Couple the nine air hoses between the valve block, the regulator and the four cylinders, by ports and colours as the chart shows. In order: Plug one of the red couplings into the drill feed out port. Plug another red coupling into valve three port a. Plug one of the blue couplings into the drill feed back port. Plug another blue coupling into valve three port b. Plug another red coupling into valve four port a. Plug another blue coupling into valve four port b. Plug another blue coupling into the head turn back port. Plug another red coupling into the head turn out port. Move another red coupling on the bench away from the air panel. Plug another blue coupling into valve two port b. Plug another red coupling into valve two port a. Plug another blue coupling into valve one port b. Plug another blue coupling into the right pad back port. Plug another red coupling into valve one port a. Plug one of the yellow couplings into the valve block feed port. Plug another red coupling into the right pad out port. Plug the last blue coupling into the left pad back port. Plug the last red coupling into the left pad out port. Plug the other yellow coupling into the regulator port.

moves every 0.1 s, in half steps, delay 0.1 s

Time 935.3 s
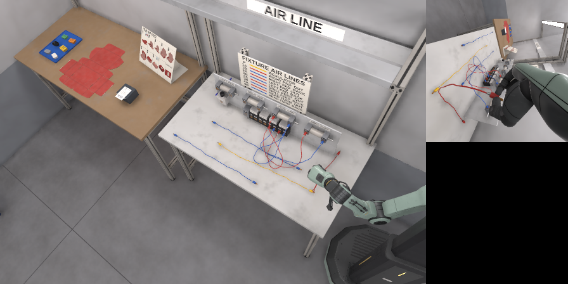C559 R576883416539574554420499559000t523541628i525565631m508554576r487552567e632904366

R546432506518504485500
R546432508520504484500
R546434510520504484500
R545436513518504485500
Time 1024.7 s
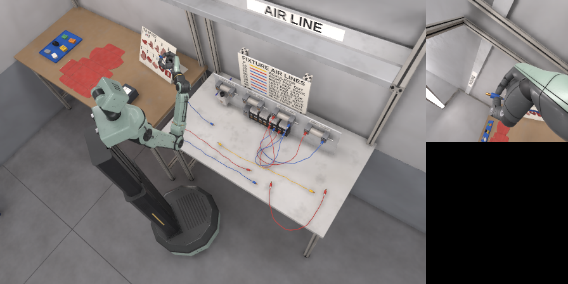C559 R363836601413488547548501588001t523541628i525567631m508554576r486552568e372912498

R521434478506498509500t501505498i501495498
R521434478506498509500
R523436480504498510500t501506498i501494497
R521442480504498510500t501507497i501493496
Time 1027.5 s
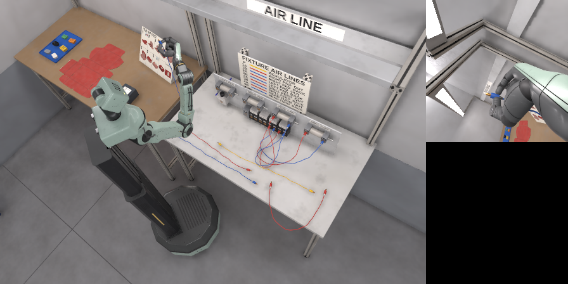C559 R373803592414475545546501589001t523541628i525567631m508554575r486551567e387900511

hold
hold
hold
hold
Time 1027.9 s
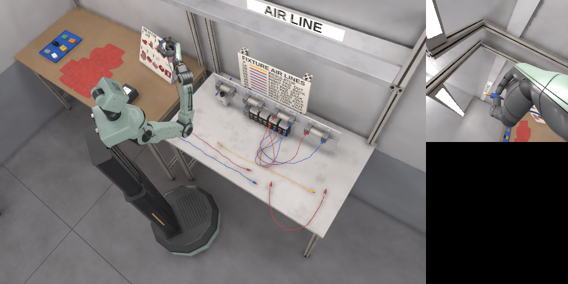C559 R373803592414475545546501589001t523541628i525567631m508554575r486551567e387900511

hold
hold
hold
hold
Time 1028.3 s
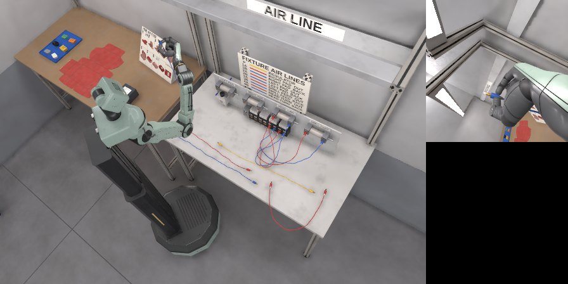C559 R373803592414475545546501589001t523541628i525567631m508554575r486551567e388900511

hold
hold
hold
hold
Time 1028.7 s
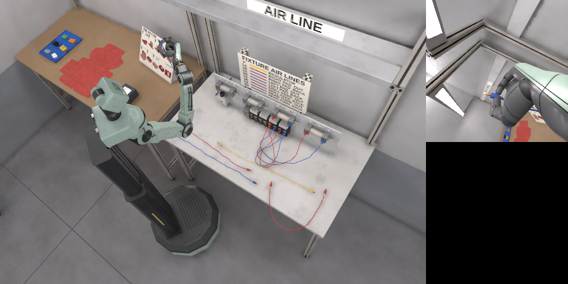C559 R373803592414475545546501589001t523541628i525567631m508554575r486551567e388900511

hold
hold
hold
hold
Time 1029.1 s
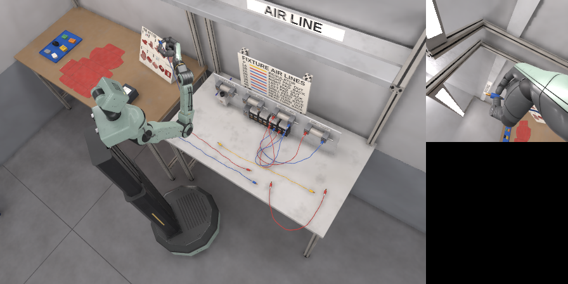C559 R373803592414475545546501589001t523541628i525567631m508554575r486551567e388900511

hold
hold
hold
hold
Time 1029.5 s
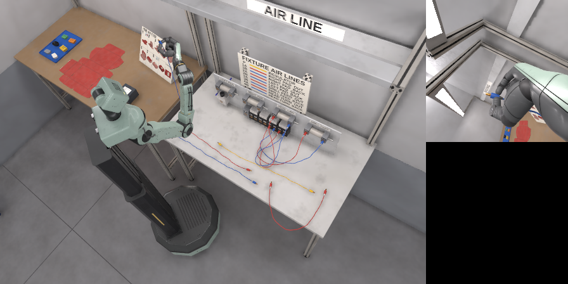C559 R373803592414475545546501589001t523541628i525567631m508554575r486551567e388900511

hold
hold
hold
hold
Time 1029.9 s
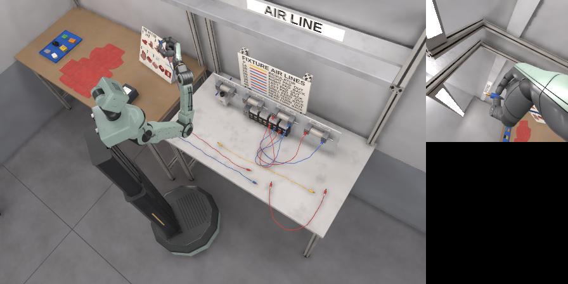C559 R373803592414475545546501589001t523541628i525567631m508554575r486551567e388900511

hold
hold
hold
hold
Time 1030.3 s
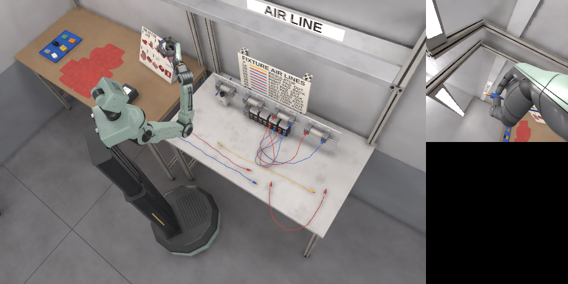C559 R373803592414475545546501589001t523541628i525567631m508554575r486551567e388900511

hold
hold
hold
hold
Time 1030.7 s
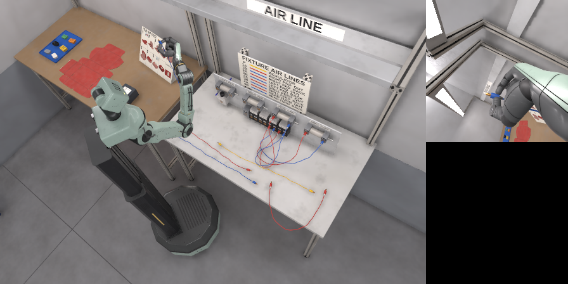C559 R373803592414475545546501589001t523541628i525567631m508554575r486551567e388900511

hold
hold
hold
hold
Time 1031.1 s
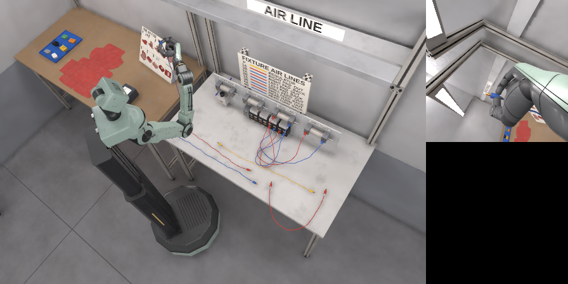C559 R373803592414475545546501589001t523541628i525567631m508554575r486551567e388900511

R502510498
R506522497
R511536494
R517548493498500498500
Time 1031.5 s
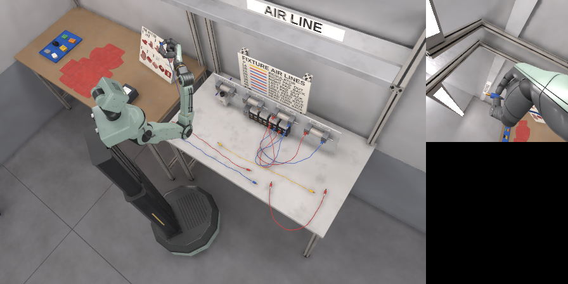C559 R374808592414475545546500589001t523541628i525567631m508554575r486551567e386903508

R527554489
R538554483497502496500
R547548478497504494500
R554538472499506494500
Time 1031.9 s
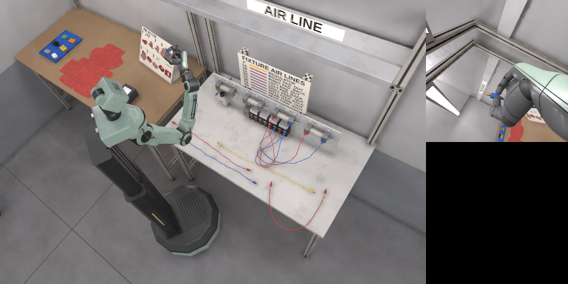C559 R382820588414479547548501588001t523541628i525567631m508554575r486551567e385907499

R560530469499506496500t502505498i501495497
R562526469497506496500i500496498
R562524469497506494500i501495497
R560524469497504496500t501504498i501496498
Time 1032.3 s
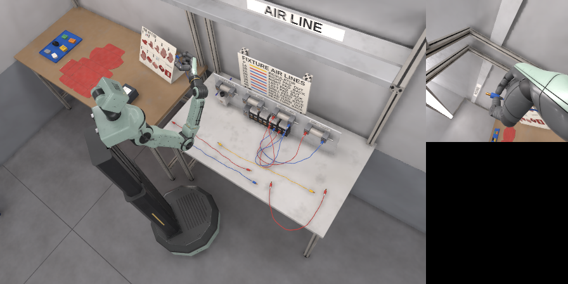C559 R396826581416482551552501585001t524541628i525567630m508554575r486551567e388909492

R560526469497504496500
R560530469497506494500i500496498
R556534470495510493500
R551536469495514493500t500505499
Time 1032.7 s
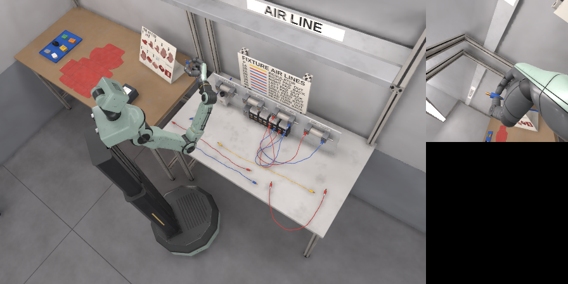C559 R409833575418487556557501582001t524541628i525567630m508554575r486551567e391909486

R548538469494516491500t500506498i501495497
R548540469494516489500t501505498i501496498
R548544471494518489500t501506497i501494497
R548546471494518491500t501505498i501496498
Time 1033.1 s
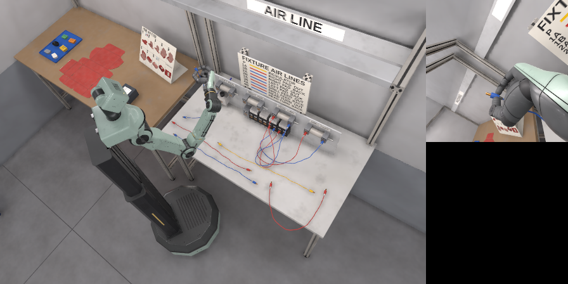C559 R420843568426495567567500574001t524541628i525567630m508554575r486551567e390912480

R546546472494516491500t501506498i501494497
R544546472494516491500t501505498i501496498
R542546472494518491500i501494497
R542548472492518489500t500504498i500496498
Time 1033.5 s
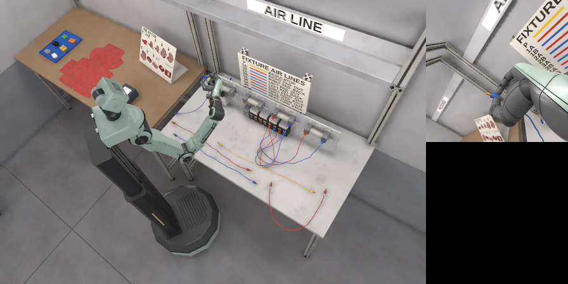C559 R431854562435503576576498565001t524541628i525567630m508554575r486551567e386914474

R540548473492518489500t501505498i501495498
R540550473492520491500t500505498
R538548475488522492500t501504498i501496498
R535548478486524490500t500505498
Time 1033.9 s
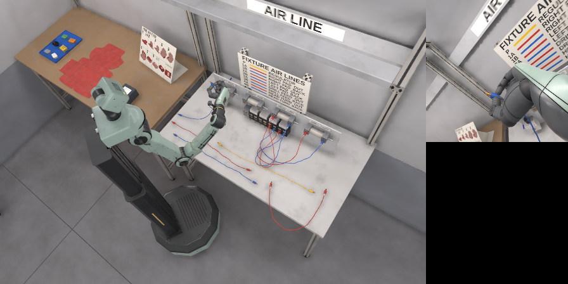C559 R441865557448513585585496553001t523541628i525567631m508554575r486551567e381916470

R535550478484526491500t501506498i501494497
R532550476485528493500t500505498i500495497
R530550476485526493500t501506498i501494497
R529550479484526491500t501507497i501493496
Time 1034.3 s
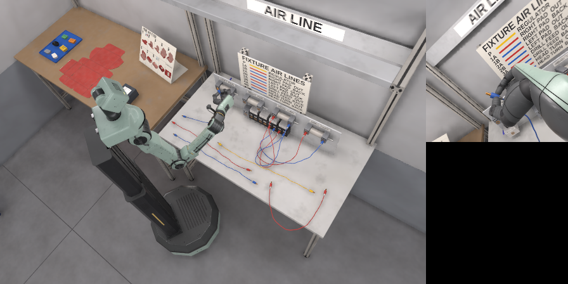C559 R449877552467526591594496535001t523541628i525567631m508554575r486551567e374919467

R529550481484526491500t501508496i502492495
R529552481485526493500t501509496i502491495
R527552481486526492500t501510495i502490494
R526552483486526490500
